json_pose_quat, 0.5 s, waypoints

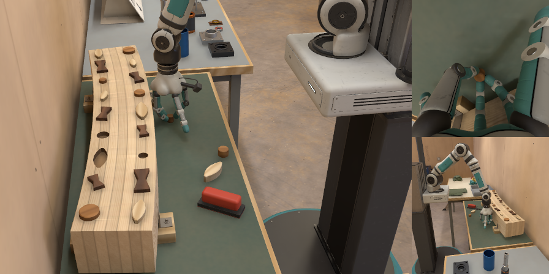R 488 -174 25, 0 0 -100, 100 0 0, 19, tips 0 -18 147, 113 -37 129, 10 13 147, -11 14 147, -113 -37 129. Base. Camera 580 1144 826, -13 -82 -56, -99 15 0
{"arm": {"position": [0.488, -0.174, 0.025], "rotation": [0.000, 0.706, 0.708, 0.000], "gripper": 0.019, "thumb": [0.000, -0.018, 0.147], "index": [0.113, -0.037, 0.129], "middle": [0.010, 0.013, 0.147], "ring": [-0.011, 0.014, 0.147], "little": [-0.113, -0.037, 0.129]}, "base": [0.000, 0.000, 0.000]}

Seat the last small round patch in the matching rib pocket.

{"arm": {"position": [0.483, -0.160, 0.071], "gripper": 0.002, "thumb": [0.000, -0.005, 0.140], "index": [0.101, -0.033, 0.140], "middle": [0.003, 0.004, 0.141], "ring": [-0.004, 0.006, 0.141], "little": [-0.101, -0.033, 0.139]}}
